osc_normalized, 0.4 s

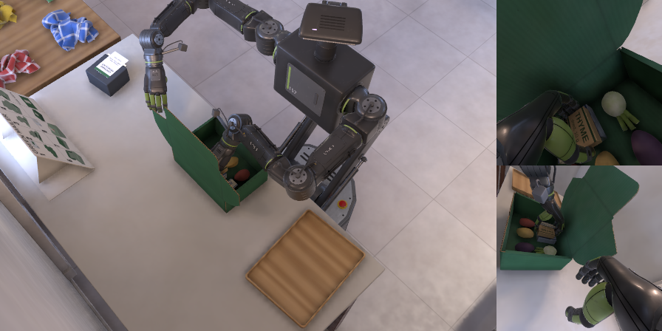R 413 -371 952, 6 6 -100, 62 78 8, 51, tips 15 14 124, 21 80 125, 4 80 125, -13 81 122, -28 82 110. L 427 -94 839, 0 0 -100, -100 3 0, 65, tips 14 -6 124, 21 -85 125, 4 -86 125, -12 -86 121, -27 -82 109. Base. Camera 1019 652 2506, -36 -35 -87, -72 70 1

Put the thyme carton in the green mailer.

[-0.001, -0.002, 0.000, 0.000, 0.000, 0.000, -0.07, 0.000, 0.000, 0.000, 0.000, 0.000, 0.000, 0.000, 0.000, 0.000, 0.000, 0.000, 0.000, 0.000, 0.000, 0.000, 0.001, -0.004, -0.031, 0.000, 0.000, 0.000, -0.06, 0.001, 0.078, 0.004, 0.004, -0.049, 0.002, -0.001, -0.024, 0.003, -0.003, -0.007, 0.000, 0.000, 0.000, 0.000, 0.000, 0.000, 0.000]
